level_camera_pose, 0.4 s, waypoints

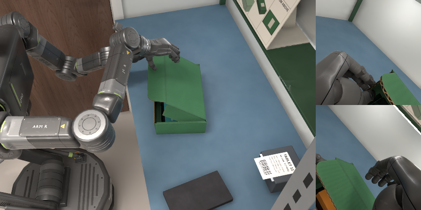R -17 825 855, 16 98 9, 84 -18 51, 60, tips 12 10 124, 21 84 126, 4 85 125, -12 85 122, -27 87 110. L -10 916 963, 88 38 -29, -31 0 -95, 0, tips 12 -39 124, 21 -52 126, 4 -52 126, -12 -48 120, -28 -49 109. Base. Camera 1036, -3 78 62, 100 4 0
R496706464516598509584482551060t500500500i500500500m500500500r500500500l500500500 L498729491588538471469500405000t500500500i500500500m500500500r500500500l500500500 B500500500

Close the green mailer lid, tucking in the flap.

R497714463538589524576455547061t506499501 L497728491588537470468500405000t507466482i498524487m501509495r500501500l500499500
